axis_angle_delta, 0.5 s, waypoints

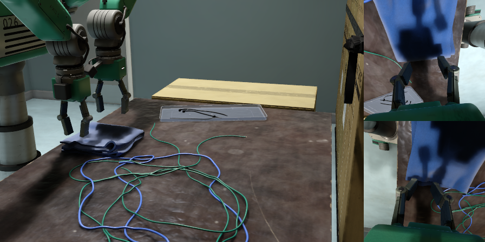R 328 -160 56, 0 0 -100, 100 -3 0, 30. L 364 -35 78, 0 0 -100, -100 -6 0, 56. Base. Camera 858 -977 396, -29 90 -32, 95 30 -2

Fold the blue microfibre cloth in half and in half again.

right position: -0.3 0.4 -3.3; rotation: -0.29 -0.95 -0.11 0.3; gripper: 2.3
left position: 0.0 0.0 0.0; rotation: 0.43 0.31 0.85 0.4
base: 0.0 0.0 0.0
